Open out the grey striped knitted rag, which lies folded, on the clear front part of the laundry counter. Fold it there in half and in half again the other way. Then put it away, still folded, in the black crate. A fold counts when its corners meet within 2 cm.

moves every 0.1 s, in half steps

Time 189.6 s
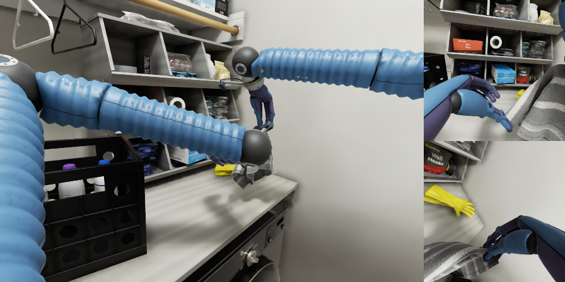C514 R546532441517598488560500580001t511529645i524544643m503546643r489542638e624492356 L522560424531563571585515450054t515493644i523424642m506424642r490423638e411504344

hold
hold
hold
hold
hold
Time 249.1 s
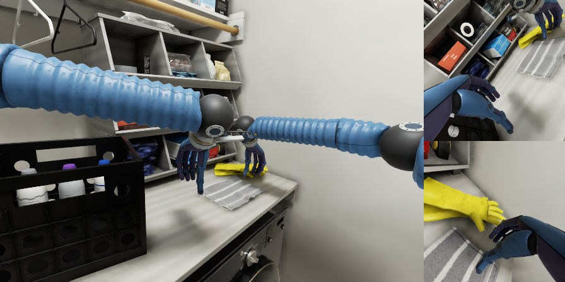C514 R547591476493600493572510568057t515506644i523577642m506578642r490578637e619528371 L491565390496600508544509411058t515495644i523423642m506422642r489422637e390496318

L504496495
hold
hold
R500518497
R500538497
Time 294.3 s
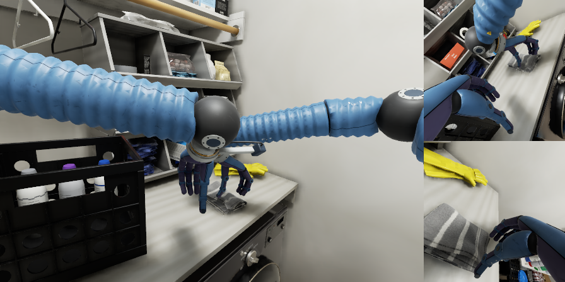C514 R520589426500600500591500542069t515499643i523583642m506583642r489583638e609508366 L494565368497600508535509407058t515495644i523423642m506422642r489422637e386496312

R522474492500488500500
R512482495
R505492497
hold
hold
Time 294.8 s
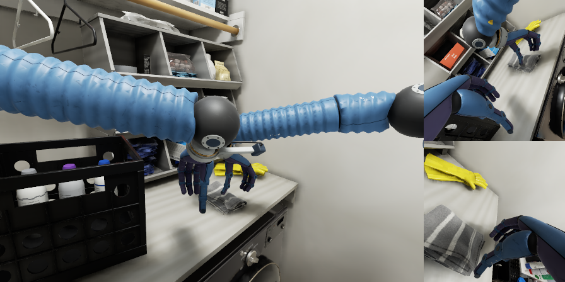C514 R523586425500600500588500547069t515499643i523583642m506583642r489583638e613506365 L494565368497600508535509407058t515495644i523423642m506422642r489422637e385496312

hold
hold
R505496497
hold
hold
hold
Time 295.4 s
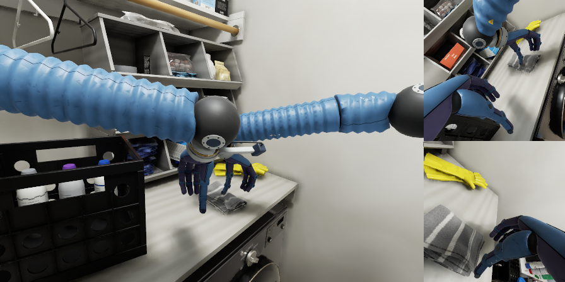C514 R523586425500600500588500547069t515499643i523583642m506583642r489583638e613506364 L494565368497600508535509407058t515495644i523423642m506422642r489422637e386496312

R493500518503498497500
R484504539506496492500
R476508558507494488500
R470510568509492486500
R469510573510492485500
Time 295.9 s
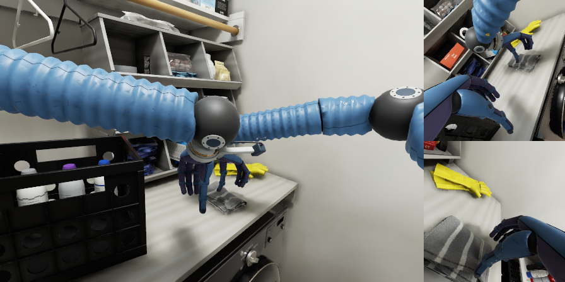C514 R519588437508600504586491550069t515499643i523583642m506583642r489583638e602509366 L494565368497600508535509407058t515495644i523423642m506422642r489422637e385496312

R471510567511492486500e429554517
R478510552509494489500e454572522
R487512538506496492500e466568519
R494514526e473552514
R496518515505498497500e478544511
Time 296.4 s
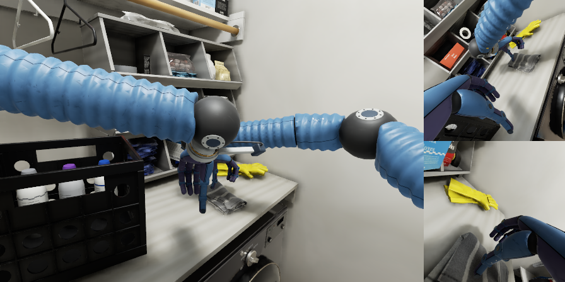C514 R513592451516598510582481553069t515499643i523583642m506583642r489583638e591522370 L494565368497600508535509407058t515495644i523423642m506422642r489422637e386495312

R499522504e485544511
R498524499e492542509
hold
R501502498
R498496499e485516503
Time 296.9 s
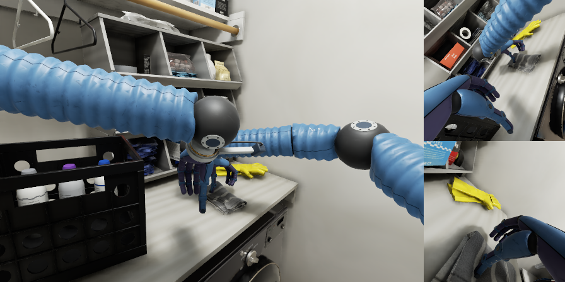C514 R513597452518598512582479554069t515499643i523583642m506583642r489583638e591528371 L494565368497600508535509407058t515495644i523423642m506422642r489422637e386496312

R493498499e483528504
R490498500e481530505
R490496500e481530505
R492496501e482528503
R492496501e483526502
